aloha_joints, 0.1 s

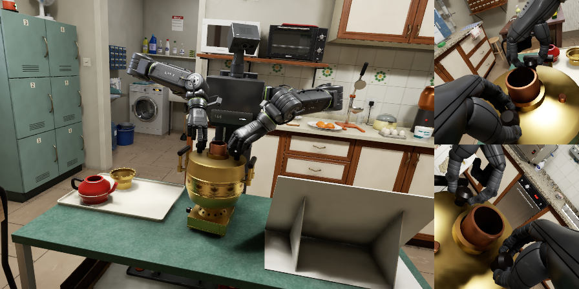R joints 112 33 -108 105 74 -60 62, 551 -58 278, -1 0 -100, 96 29 -1, 21, tips 12 24 103, 20 56 105, 6 58 104, -8 34 53, -18 33 48. L joints 101 35 -101 78 129 -55 -14, 569 63 278, -30 -22 -93, -59 80 0, 20, tips 13 -22 104, 20 -54 105, 5 -57 105, -8 -33 54, -17 -33 49. Torso joints 704. Base. Camera 1371 96 532, -95 -12 -29, -15 99 8
[1.761, 0.606, -1.766, 1.363, 2.257, -0.965, -0.247, 0.25, 0.013, -0.022, 0.104, 0.020, -0.054, 0.105, 0.005, -0.057, 0.105, -0.008, -0.033, 0.054, -0.017, -0.033, 0.049, 1.954, 0.578, -1.880, 1.835, 1.296, -1.039, 1.086, 0.26, 0.012, 0.024, 0.103, 0.020, 0.056, 0.105, 0.006, 0.058, 0.104, -0.008, 0.034, 0.053, -0.018, 0.033, 0.048, 0.704, 0.000, 0.000, 0.000]

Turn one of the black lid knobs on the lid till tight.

[1.764, 0.607, -1.765, 1.363, 2.258, -0.968, -0.245, 0.07, 0.014, -0.035, 0.101, 0.019, -0.050, 0.104, 0.005, -0.050, 0.103, -0.008, -0.033, 0.052, -0.017, -0.033, 0.047, 2.072, 0.371, -2.008, 1.776, 1.330, -1.307, 1.724, 0.06, 0.014, 0.035, 0.100, 0.019, 0.052, 0.103, 0.005, 0.054, 0.103, -0.008, 0.034, 0.051, -0.017, 0.033, 0.047, 0.702, 0.000, 0.000, 0.000]
